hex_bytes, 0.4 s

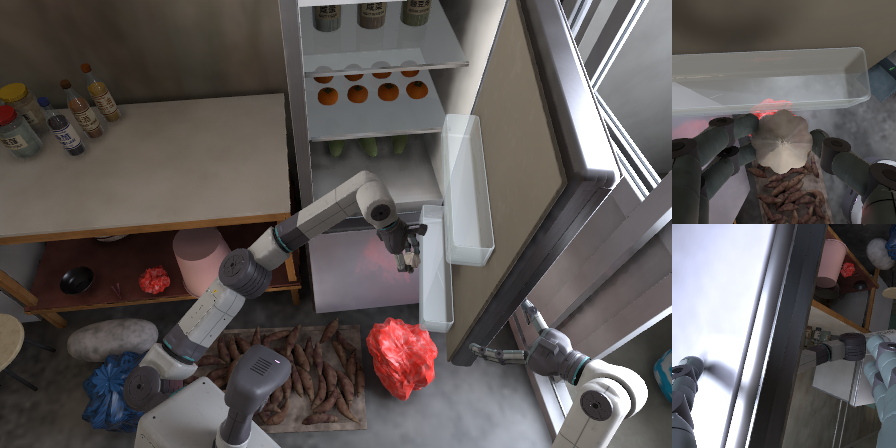R 339 864 358, -60 39 69, -65 26 -71, 126, tips 0 -75 145, 12 74 147, -12 74 147. L 192 971 579, 45 89 -11, -22 -1 -98, 36, tips 0 27 145, 12 -27 147, -12 -25 146. Camera 1167, 0 81 58, 100 0 0

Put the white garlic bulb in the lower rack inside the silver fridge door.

8018007FF8008008000008008008008008008008008008008C78678C67EB83782FD678008008008008007FE800800800
